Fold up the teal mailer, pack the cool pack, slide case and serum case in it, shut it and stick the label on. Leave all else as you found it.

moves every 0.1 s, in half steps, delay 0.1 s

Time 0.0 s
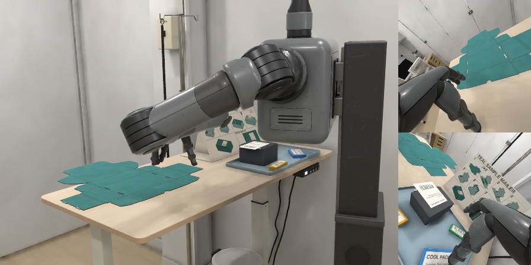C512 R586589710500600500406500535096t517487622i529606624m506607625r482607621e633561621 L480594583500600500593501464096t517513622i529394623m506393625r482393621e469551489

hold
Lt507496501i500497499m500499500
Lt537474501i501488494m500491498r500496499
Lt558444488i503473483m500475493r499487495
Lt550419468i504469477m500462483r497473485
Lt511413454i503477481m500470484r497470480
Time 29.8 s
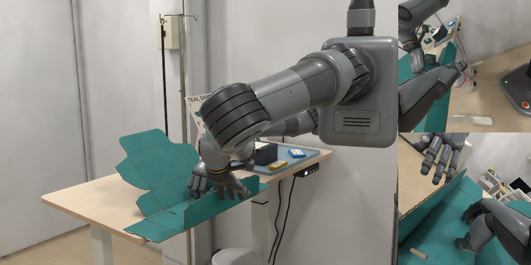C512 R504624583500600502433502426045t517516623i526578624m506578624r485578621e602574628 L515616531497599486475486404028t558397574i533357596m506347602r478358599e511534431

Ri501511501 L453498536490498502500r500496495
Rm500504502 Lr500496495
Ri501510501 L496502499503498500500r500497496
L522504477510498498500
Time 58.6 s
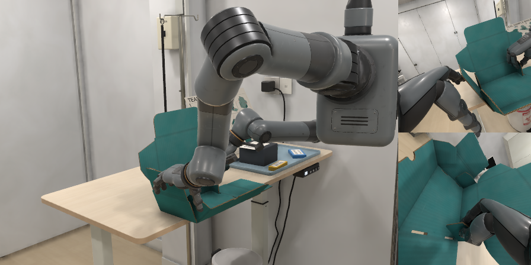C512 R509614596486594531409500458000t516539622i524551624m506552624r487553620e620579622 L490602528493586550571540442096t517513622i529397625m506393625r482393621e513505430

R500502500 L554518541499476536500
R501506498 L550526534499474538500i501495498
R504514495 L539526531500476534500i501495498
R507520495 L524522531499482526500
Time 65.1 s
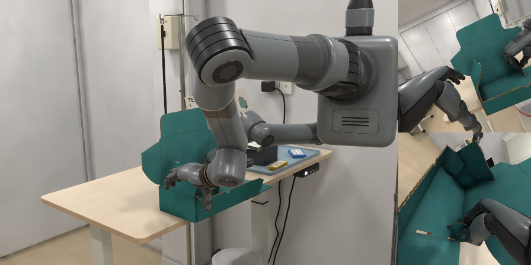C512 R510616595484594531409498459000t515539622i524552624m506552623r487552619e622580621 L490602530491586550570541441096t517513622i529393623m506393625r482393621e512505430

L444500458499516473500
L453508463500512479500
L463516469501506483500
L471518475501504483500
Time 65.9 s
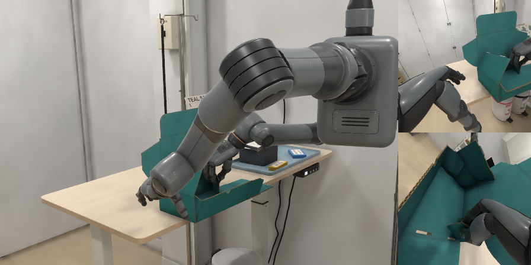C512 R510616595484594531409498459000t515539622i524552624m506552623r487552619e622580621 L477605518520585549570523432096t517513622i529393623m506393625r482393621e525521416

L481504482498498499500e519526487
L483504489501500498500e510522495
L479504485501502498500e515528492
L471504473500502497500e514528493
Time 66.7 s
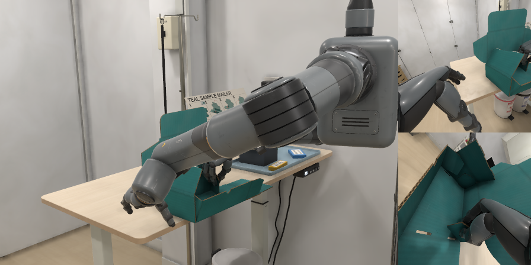C512 R510616595484594532409498459000t515539622i524552624m506552623r487551619e622580621 L470606510521584550571522433096t517513622i529393623m506393625r482393621e530530413

L497502500
hold
hold
hold
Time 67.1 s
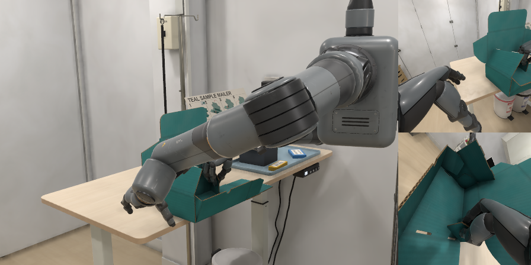C512 R510616595484594532409498459000t515539622i524552624m506552623r487552619e622580621 L470606509521584549571522433096t517513622i529393623m506393625r482393621e530530413

hold
hold
hold
hold
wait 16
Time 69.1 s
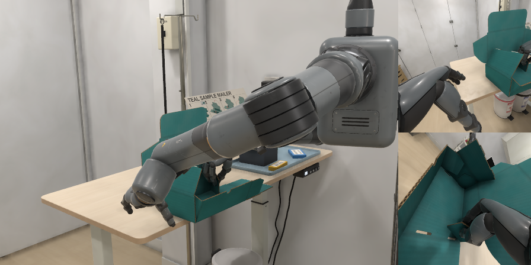C512 R510616595484594532409498459000t515539622i524552624m506552623r487552619e622580621 L470606509521584549571522433096t517513622i529393623m506393625r482393621e530530413

hold
hold
hold
hold
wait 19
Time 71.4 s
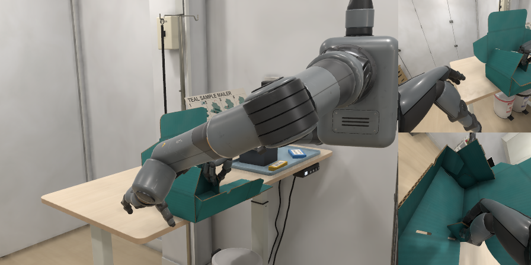C512 R510616595484594531409498459000t515539622i524552624m506552623r487552619e622580621 L470606509521584549571522433096t517513622i529393623m506393625r482393621e530530413

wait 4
L504498508482500490500e482470509
L508496515465500483500e469460518
L512490523461498488500
L521494528461496496500
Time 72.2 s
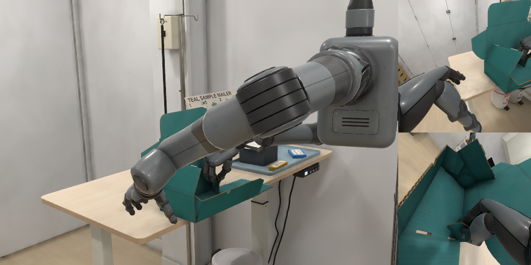C512 R510616595484594531409498459000t515539622i524552624m506552623r487552619e622580621 L471606511528590534571505430096t517513622i529393623m506393625r482393621e526524416

L528494535468494507500
L533496544476494519500
L537498550484494528500
L541500553495492537500e520582498
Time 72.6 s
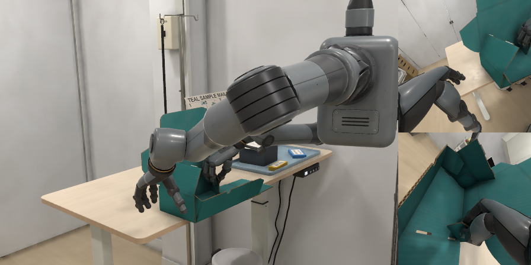C512 R510616595484594532409498459000t515539622i524552624m506552623r487552619e622580621 L478604518519597515575496434096t517513622i529393623m506393625r482393621e524530417

L546502554508490543500
L545506549519488542500
L542508543527490539500
L542512543531494537500
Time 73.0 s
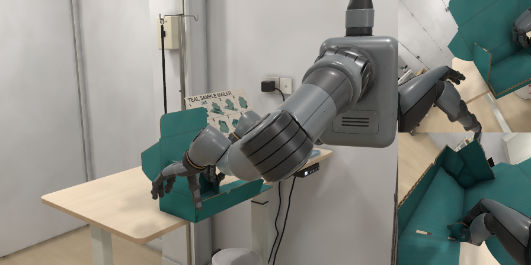C512 R510616595484594531409498459000t515539622i524552624m506552623r487552619e622580621 L487604529487596523578524442096t517513622i529394623m506393625r482393621e535553417

L542516546531496534500
L535514548523498525500e569584530
L519510548511498512500
L502510547500498506500
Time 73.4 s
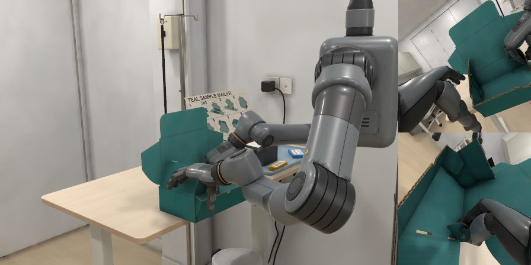C512 R510616595484594532409498459000t515539622i524552624m506552623r487552619e622580621 L495605539465585540571551452096t517513622i529394623m506393625r482393621e549571423

L489510541496498505500
L491508526
L495504512497500500500i500501500
L499504504
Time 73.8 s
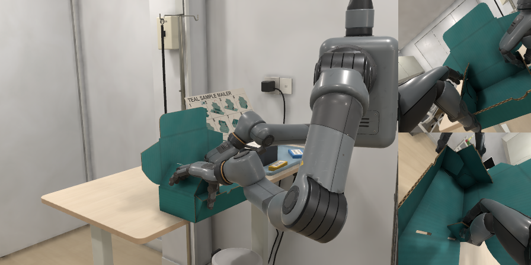C512 R510616595484594532409498459000t515539622i524552624m506552623r487552619e622580621 L493606546462584538571553453096t517514622i529393623m506393625r482393621e547576428

hold
hold
Li500501501
Lt500498501
Li500502501
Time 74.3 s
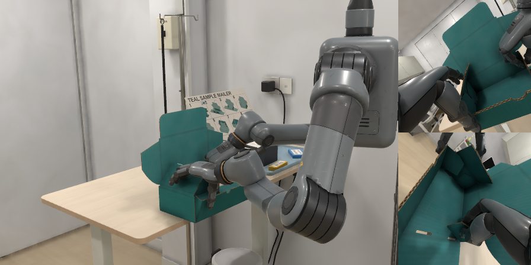C512 R510616595484594532409498459000t515539622i524552624m506552623r487552619e622580621 L493606546462584538571553453096t517514622i529393623m506393625r482393621e547576428

hold
Lt500499500i499508502m500503500r500503500
Li499512502m500508500r501508500
Li499511501m500512500r501512500
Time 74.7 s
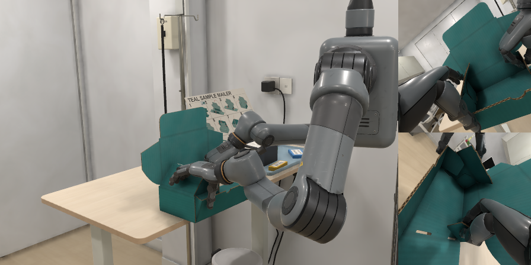C512 R510616595484594532409498459000t515539622i524552624m506552623r487552619e622580621 L493606546462584538571553453096t517512622i529396624m506395625r482395621e547576428

Li499513501m500512500r501511500
Lt500486503i500505501m500499500r500504500
Li500504502m500496500
Lt500485502i499507501m500498500r500502500
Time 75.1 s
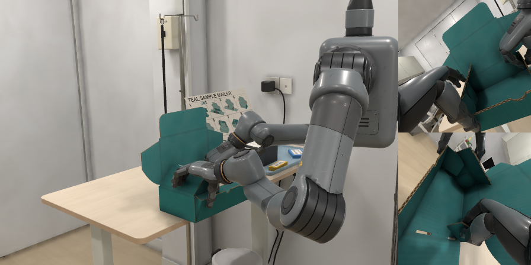C512 R510616595484594532409498459000t515539622i524552624m506552623r487552619e622580621 L493606546462584538571553453089t516508623i528400624m506404625r483406621e547576429

Lt500489501i499508501m500502500
L495506503t500491501i499509501
L495506503499502502500t500492500i499509501m500502500
L496506502i499509501m500502500r500502500
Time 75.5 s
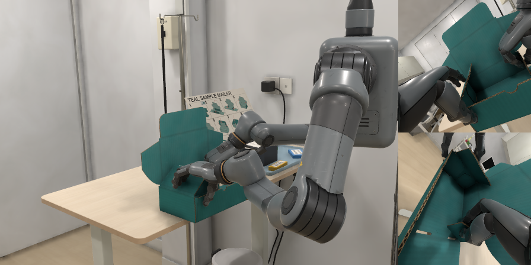C512 R510616595484594531409498459000t515539622i524552624m506552623r487552619e622580621 L493606547462584538570553453078t517497624i528402624m506404625r483408621e547576429

Lt500498500i499506501m500501500
L496508502r500501500
L496508502499500502500
L496508502
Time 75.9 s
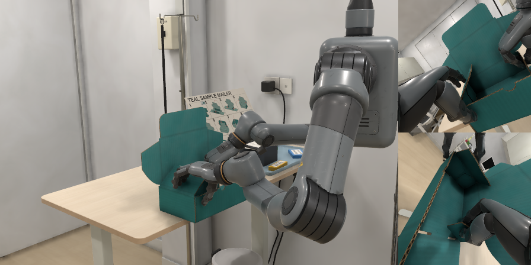C512 R510616595484594532409498459000t515539622i524552624m506552623r487552619e622580621 L493606547461584539570554453075t517496624i528403624m506405625r484410621e548576429

L493508502t500498500
L493508502498502499500
L493510502499502502500
hold
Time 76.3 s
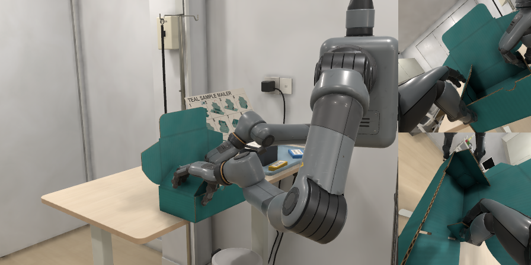C512 R510616595484594532409498459000t515539622i524552624m506552623r487552619e622580621 L493606547460583539569555453075t517496624i528404624m506405625r484410621e548576429

L493510502
L492510504
L492510504497500500500
hold
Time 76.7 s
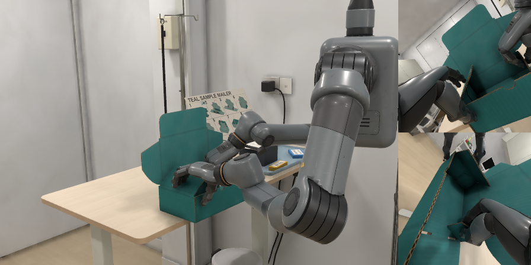C512 R510616595484594532409498459000t515539622i524552624m506552623r487552620e622580621 L492606547459582539568556453075t517496624i528405625m506405625r484410621e548577429

L492510504499500502500
hold
Lt500497500
L493510502
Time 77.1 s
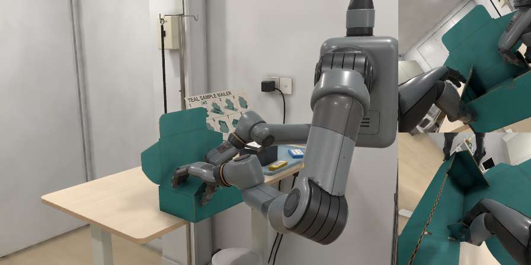C512 R510616595484594532409498459000t515539622i524552624m506552623r487552620e622580621 L492607547458582539567557453074t517496624i528405625m506405625r484410621e548577430

hold
Lt499498500
R503522500
R502516501 L498510509496502499500
R499508502 L503508515
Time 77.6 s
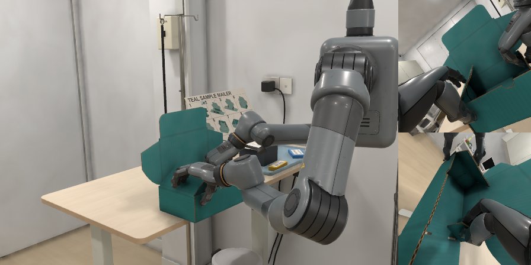C512 R510616595484594532409498459000t515539622i524552624m506552623r487552620e622580621 L492607547458582539567557453074t516495624i528405625m506405625r484410621e548577430

R497500503498500496500 L511506525493502499500
R497494503 L521504534490502499500t502498501i500501500e485510527
R497492503 L526500538492502501500t502495500i500504500m500503500r500503500e484512531
L526502535492502501500
